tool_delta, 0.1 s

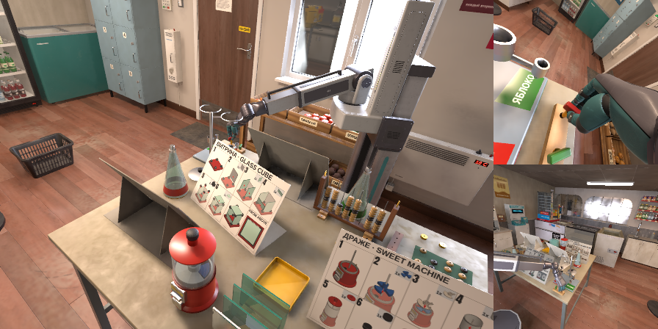R -33 791 1467, 0 100 -1, -60 0 80, 6, tips 16 36 121, 20 58 122, 4 57 123, -12 53 119, -28 55 107. Base. Camera 845, 4 55 83, 100 -7 0

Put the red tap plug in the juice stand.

R502493473502500483494t502520491i500487496m500493497r500500500l500500500 B500500500
